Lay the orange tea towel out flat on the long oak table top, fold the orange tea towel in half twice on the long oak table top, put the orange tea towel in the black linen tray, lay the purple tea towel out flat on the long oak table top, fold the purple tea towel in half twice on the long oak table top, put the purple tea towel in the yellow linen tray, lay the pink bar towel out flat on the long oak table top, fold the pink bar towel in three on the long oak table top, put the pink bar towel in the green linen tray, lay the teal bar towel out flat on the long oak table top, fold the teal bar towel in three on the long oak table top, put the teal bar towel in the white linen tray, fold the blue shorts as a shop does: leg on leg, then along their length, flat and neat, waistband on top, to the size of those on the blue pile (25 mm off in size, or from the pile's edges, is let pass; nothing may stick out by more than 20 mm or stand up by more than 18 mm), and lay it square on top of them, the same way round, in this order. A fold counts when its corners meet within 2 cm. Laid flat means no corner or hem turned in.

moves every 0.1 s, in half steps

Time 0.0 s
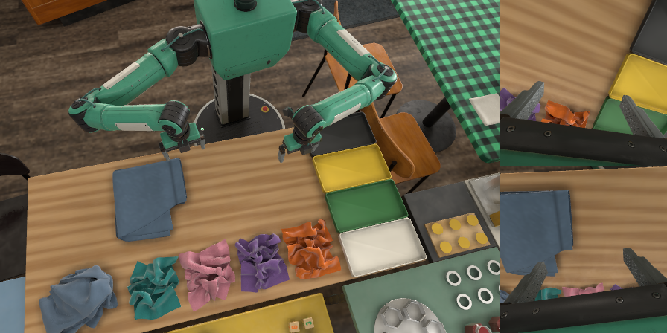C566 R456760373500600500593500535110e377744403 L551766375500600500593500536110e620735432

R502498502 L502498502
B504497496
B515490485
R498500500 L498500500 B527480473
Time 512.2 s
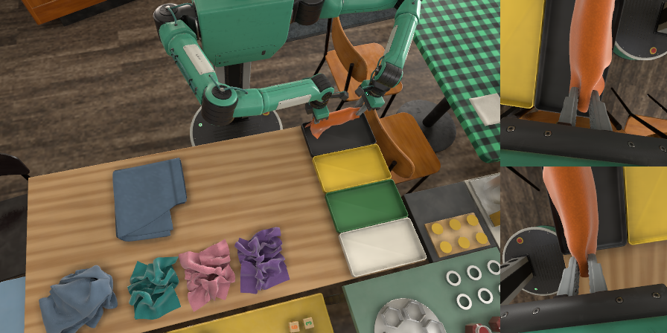C566 R575789424514599503523500403013e483712389 L617789434480598495477500597016e661724523

R411496481 L414496477
R413496483 L415496482e507498430
R415496482 L415498484e503496428
R415496482 L415498484e501498424
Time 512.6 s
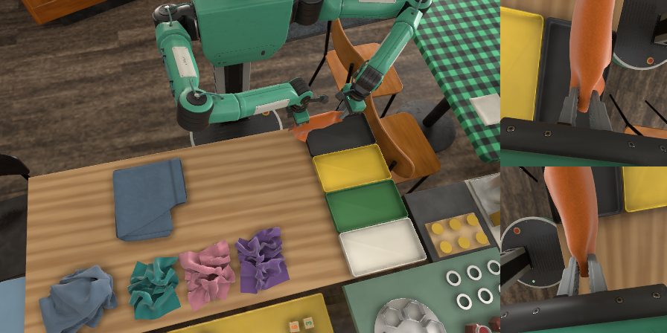C566 R556788419514599503523500403013e466709383 L599789430480598495477500597016e663724508

R415498482 L415498484
R415498482 L417494482
R418500480 L417492482
R418500480 L417494482
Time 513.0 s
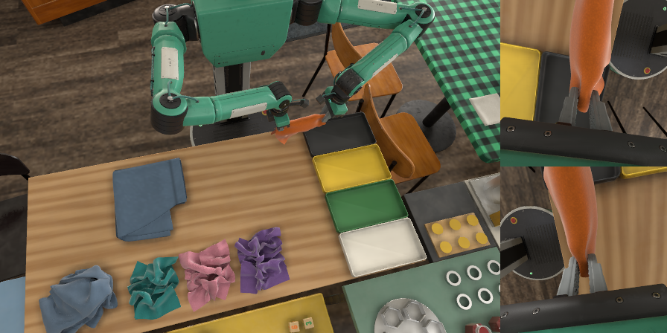C566 R539788415514599503523500403013e448708380 L582788426480598496477500597016e661725491

R414498479 L417496482e477498405
R412498479 L416500480
R411502481e409496507 L414502479
R411504481e410496513 L411504481
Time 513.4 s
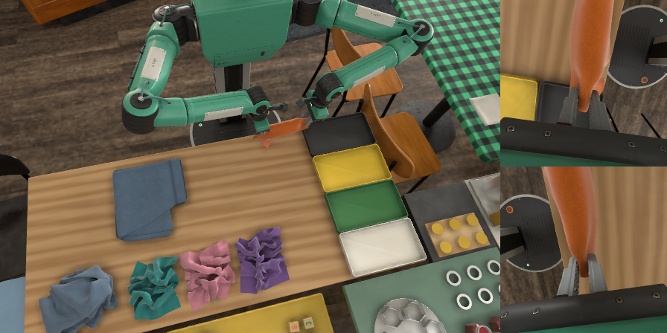C566 R520789410514599503523500403013e428708381 L564788421480598496477500597016e655725470

R411504481e408500519 L409506483
R411506483 L409506485
R413504485 L409504485
R413504487 L411504485
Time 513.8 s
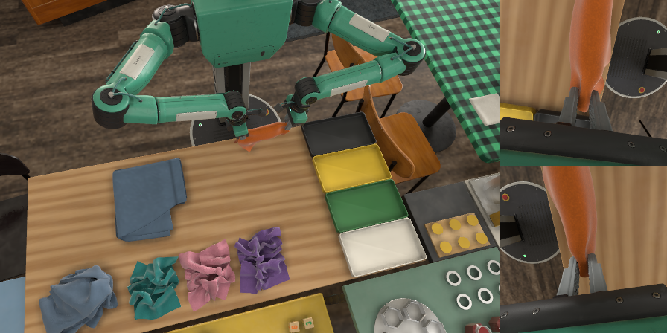C566 R502790406514599503524500403013e407708386 L545790417480598496477500597016e643727449

R417504488 L417504486
R447510491e447504525 L447510491
R480518498 L480520498
R500520500 L500524500
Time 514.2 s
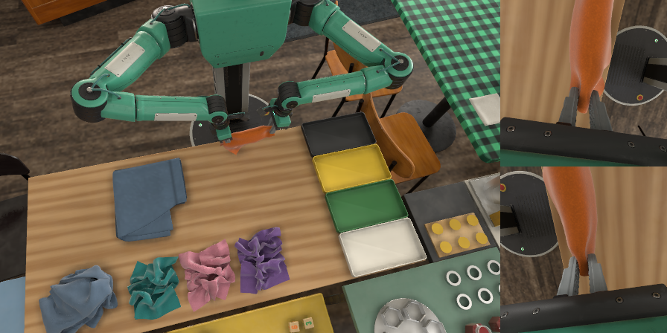C566 R489792404514599503524500403013e394710391 L532793415480598496477500597016e634730438

R500522500500500502500 L500522502
R496522500 L496520502
R496522500 L494518499
R498512502 L496512500
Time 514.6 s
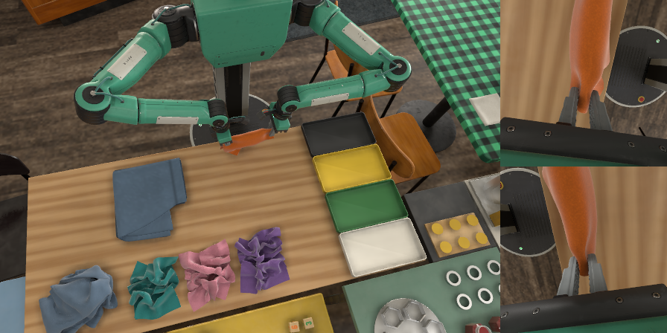C566 R489797404513599504523500403013e395713391 L532798415480598496477500597016e633733438

hold
L502498502
hold
hold
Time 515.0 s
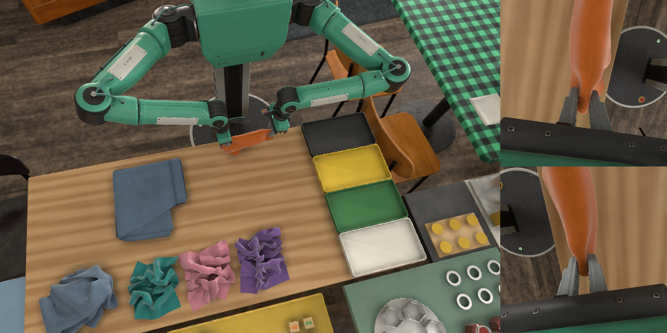C566 R489798404513599503523500403013e395713391 L532798415480598495477500597016e633733438

hold
L502498502
R500500502
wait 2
R500498502
hold
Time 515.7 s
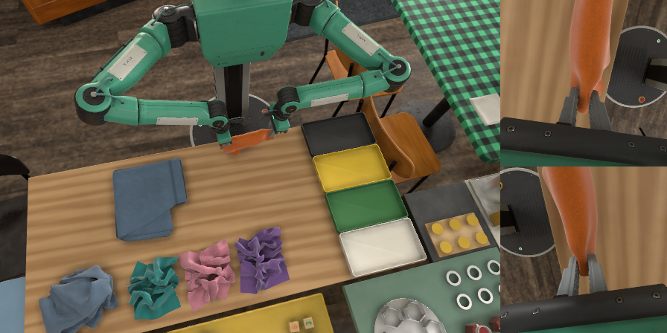C566 R489798404513599503523500403013e395713391 L532798415480598495477500597016e633733438

R502502498 L502502496e500494500
R507508489 L507508489
R512512483 L512512483
R514514481 L514514483
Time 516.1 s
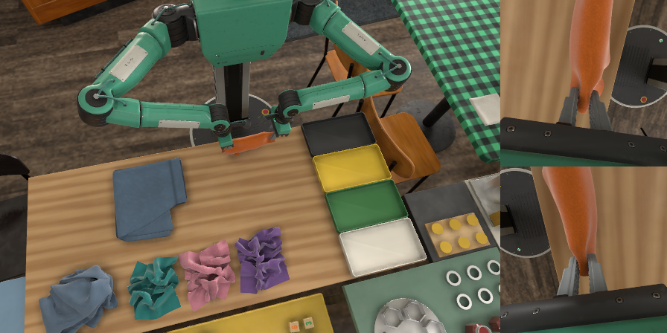C566 R491800401513599504524500403013e396714390 L534800412480598496477500597016e633733438

R512512481 L512512481
R508512481 L510514481
R508514481 L510514483
R512514481 L510512483
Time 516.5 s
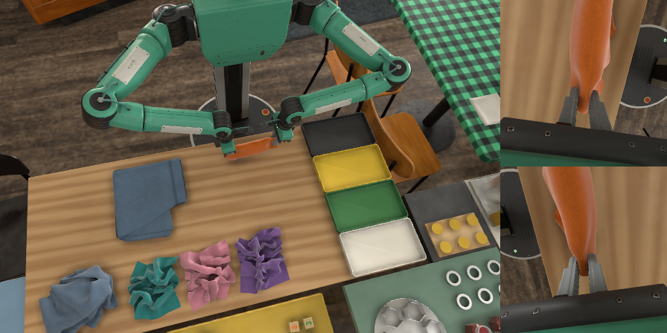C566 R493804396513599504524500403013e399716389 L536803407480598496477500597016e634735439

R514514481 L510512481
R512512481 L512514479
R510514479 L512516479
R510514479 L510514479
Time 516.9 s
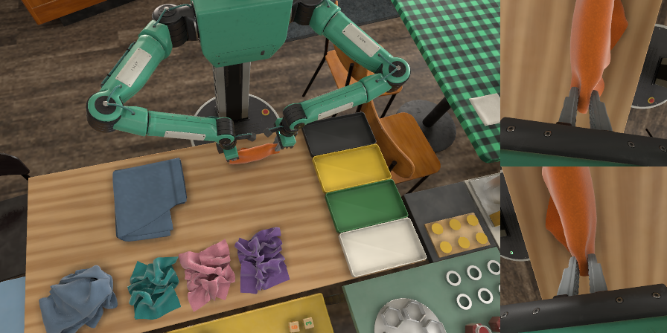C566 R496807392513599504523500403013e401718387 L538807402480598496477500597016e634736440

R510514479 L510514479
R510514477 L510514477
R510514477 L510514479
R510514479 L510514477
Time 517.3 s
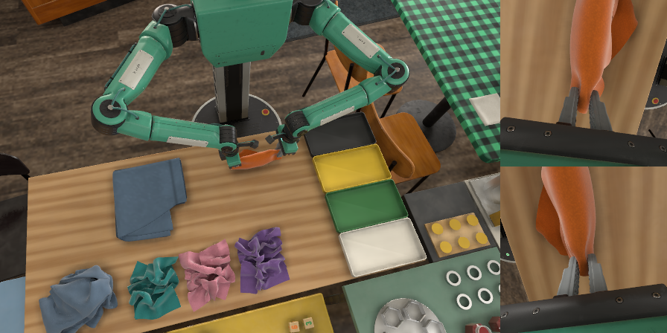C566 R498810386513599504524501403013e404720386 L541810397480598496477499597016e634738440

R510512479e517504494 L510514477
R510510479 L510512479
R508510481 L508510479
R508512483 L506510480
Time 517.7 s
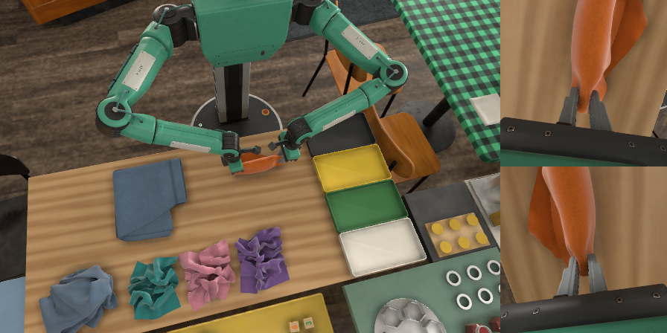C566 R500813382513599504523500403013e407721385 L543813392480598496477500597016e633739439

R508512481 L506512480
R508514481 L508512481
R508514481 L510510479
R508512481 L510510481e495500493
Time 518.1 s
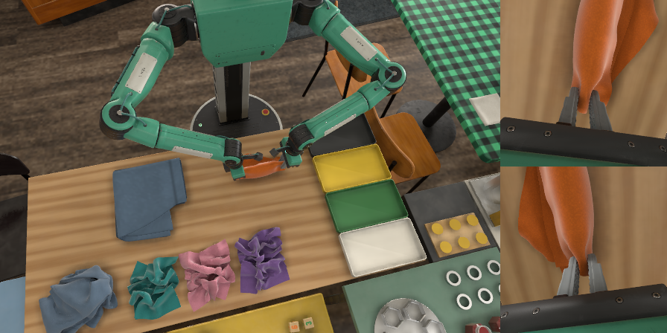C566 R502816377513599504523501403013e409724384 L545816387480598496477499597016e632740439

R510508481 L510510483
R510508483 L510508483
R508506483 L510508485
R508508483 L510510485
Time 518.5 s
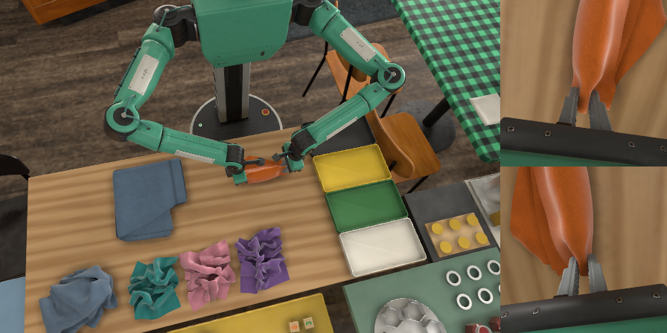C566 R503818373513599504523500403013e412725383 L547818383480598496477500597016e632741438

R507506489 L505506488
L502502496
R500498500
L500498502
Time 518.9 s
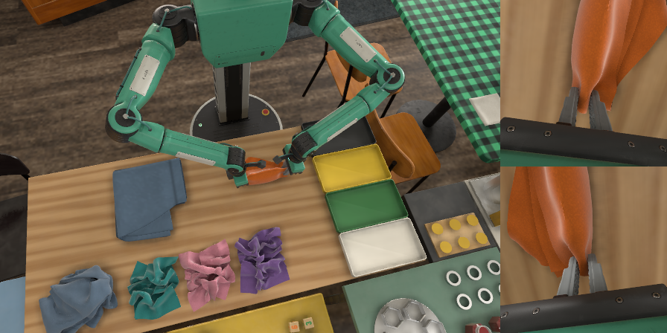C566 R504819371513599503523500403013e413726383 L547819382480598495477500597016e631741438

hold
hold
hold
R492482521e494484501 L492480519
R486464539 L486462537
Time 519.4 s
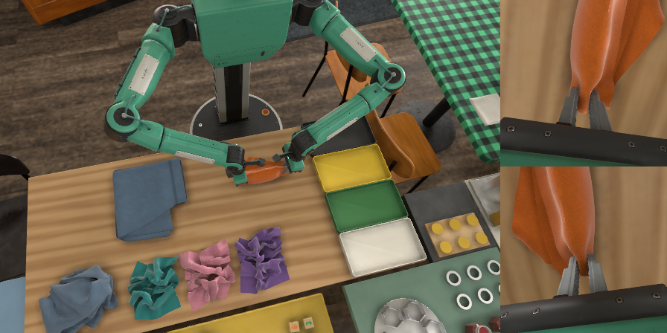C566 R503817374513599503524500403013e412725383 L546817384480598495477500597016e632740438

R483454549 L483452547
R481456548 L483456549
R481456546 L481456548
R482456544502500500500 L481460548
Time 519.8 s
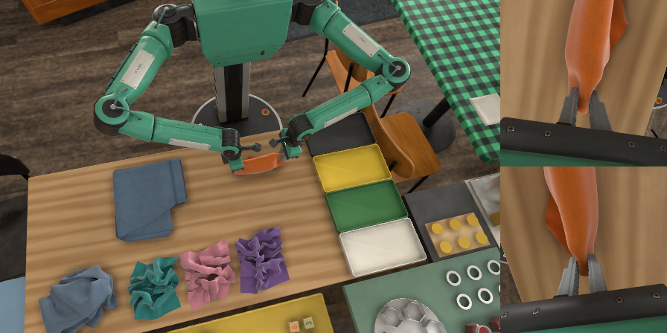C566 R499808384513599503523500403013e406719385 L543807395480598495477500597016e634736440

R481464548506500501500 L481466550506500501500
R481470550510500503500 L483472553510500501500
R481474552512500503500e487486507 L483474553512500503500
R479474552512500503500 L483474551512500503500
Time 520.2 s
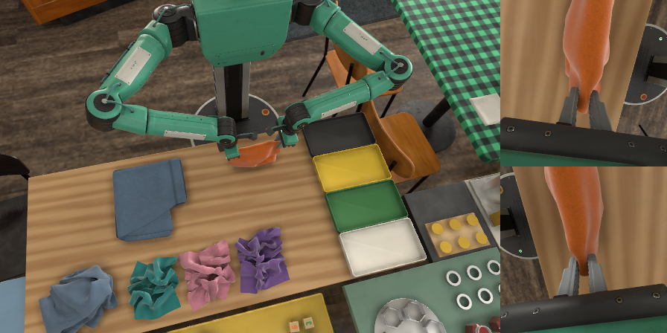C566 R495801394512599510523507403013e402716387 L539802405478598501477493597016e635734440

R481472552512500503500 L481474552512500503500e500490498
R483472553512500503500 L479474552512500503500e498488496
R483474553512500503500 L481474552512500503500
R483476553514500503500 L481476552514500503500
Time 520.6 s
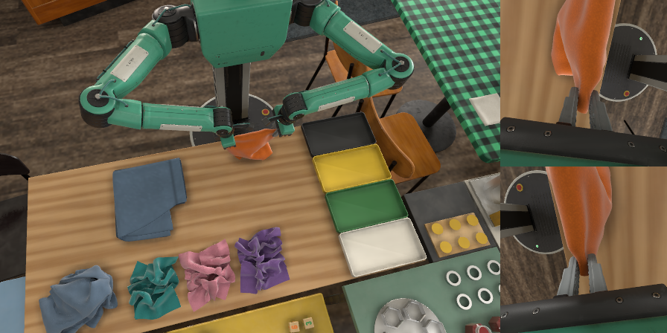C566 R492796405510598518523515404013e398714389 L535796416476597510477485596016e635732440

R484484557516500504500 L482484559518500504500
R484496565520498506500e496504500 L481494566520500504500
R483500571523498506500e500508498 L483496571522500506500
R485496571523500506500e500512498 L485494571523500506500
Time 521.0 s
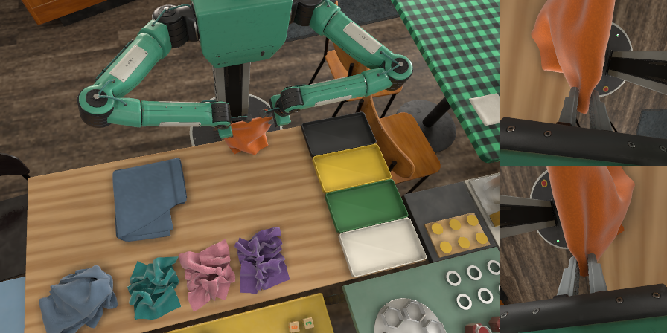C566 R488795419506594533522531407013e397714390 L531795430473593524477470593016e635734440

R483496571523500506500e496514500 L485496569523500506500
R483500567522500504500e500518500 L484502565522500506500
R490514543516500504500 L490514541516500504500
R498530518508500503500 L496530518508500501500
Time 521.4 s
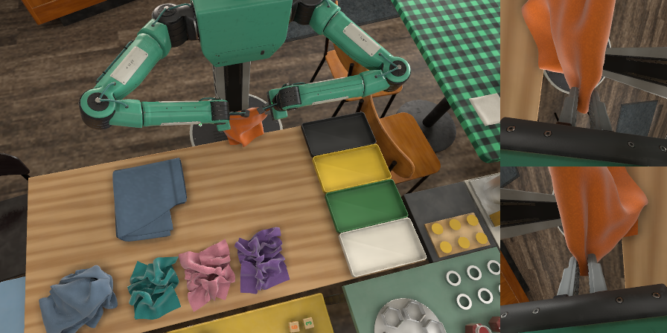C566 R485797430503589545521543412013e397718389 L529797441470588536479457588016e635737441

R499542506506500501504 L499540506506500501500
R500540502504500500500 L500538502504500502500
R500538502504500500500 L500538502504500502500
R502534504504500500500 L500536504504500500500
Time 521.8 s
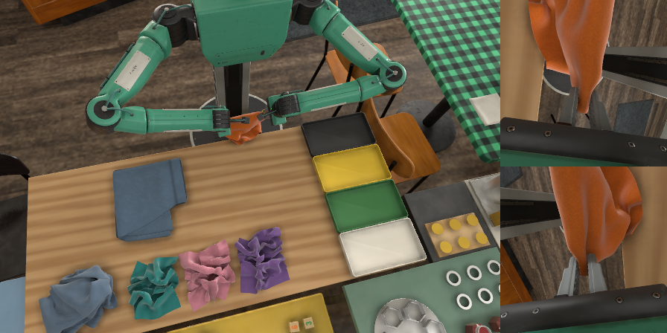C566 R486805430503587548521547414012e398724388 L529805441469587539479453586016e635743442

R500520502 L500520502
L500506502
R500500502
hold
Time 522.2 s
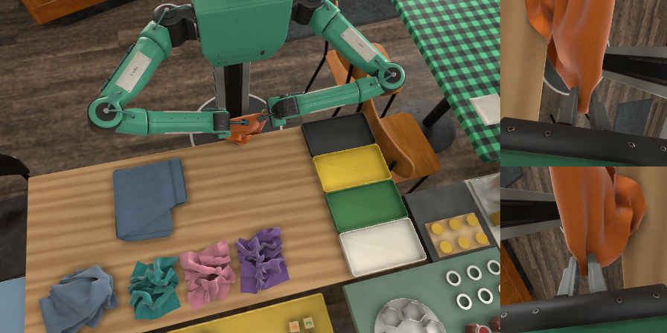C566 R486807430503587549521547414012e399726388 L529807441469586540479453586016e634745442

hold
hold
hold
R500498500
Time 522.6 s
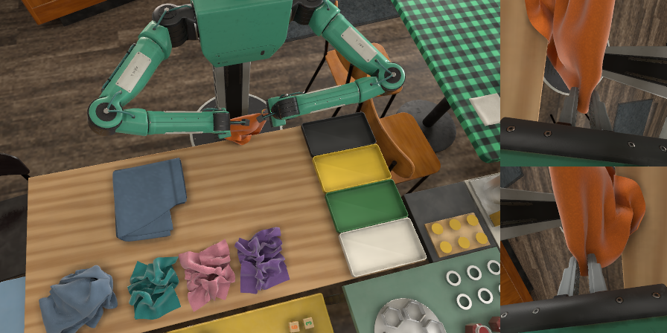C566 R486807430503587549521547414012e399726388 L529807441469586540479453586016e634745442

hold
hold
hold
hold
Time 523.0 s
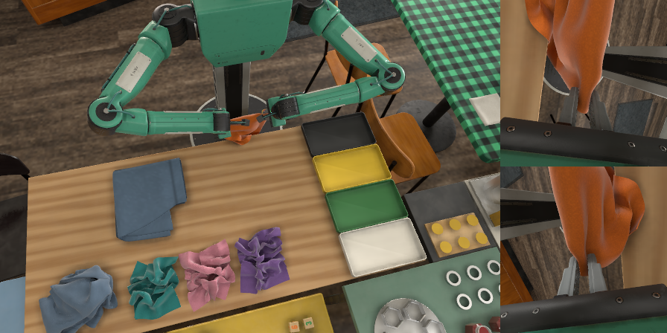C566 R486807430503587549521547414012e399726388 L529807441469586540479453586016e634745442

hold
R502482502498500500500 L500482502498500500500
R502464502494500499500 L498466502496500500500
R500458504494500499500e496468502 L498460502494500499500e500490498
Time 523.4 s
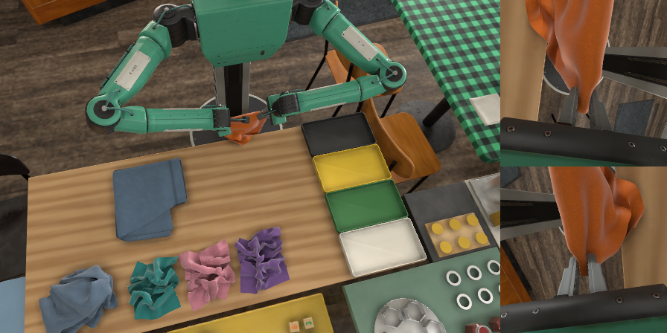C566 R486803430503589546521545413012e398724388 L528803441470587538479455587016e635743442

R500460504494500499500 L498460502494500499500e501474494
R500460502496500500500 L500458502494500499500
R500458502494500497500 L498458504494500497500
R500458504494500497500 L498460504496500498500
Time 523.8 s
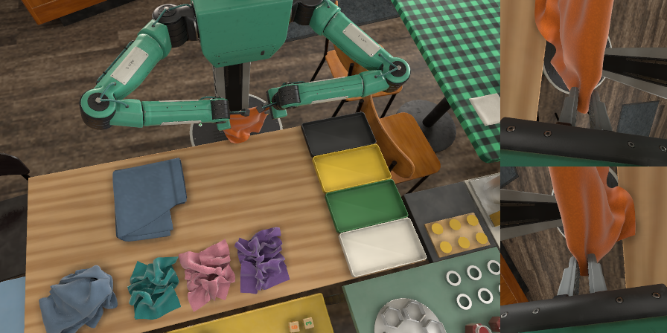C566 R486794430504590543521541411013e397718389 L528794441471589534478459589016e635737441

R500458504494500499500 L500458504496500500500
R500458504496500500500 L502458502494500499500
R502462504496500500500 L502460504
R502476502 L500474504498500500500
